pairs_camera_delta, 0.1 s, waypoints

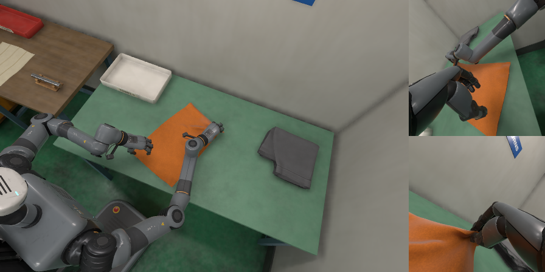R 72 -45 1243, 42 -8 90, 59 -73 -34, 1, tips 16 35 124, 24 51 125, 6 53 125, -13 47 121. L -307 78 1080, -8 44 90, -98 10 -14, 46, tips 17 -15 124, 26 -78 125, 6 -78 125, -15 -78 121. Base. Camera 1162, 8 -44 -90

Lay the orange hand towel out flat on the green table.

R: position x=-4 y=+11 z=+9 rotation rx=-0.1 ry=+0.1 rz=+0.1 grip=-1 thumb thumb_x=+4 thumb_y=+31 thumb_z=-14 index index_x=-2 index_y=-18 index_z=-8 middle middle_x=+0 middle_y=-9 middle_z=-5 ring ring_x=+0 ring_y=+0 ring_z=+0 | L: position x=+0 y=+0 z=+0 grip=-1 thumb thumb_x=+0 thumb_y=+0 thumb_z=+0 index index_x=+0 index_y=+0 index_z=+0 middle middle_x=+0 middle_y=+0 middle_z=+0 ring ring_x=+0 ring_y=+0 ring_z=+0 | base forward=-1 left=+0 turn_left=+0.0
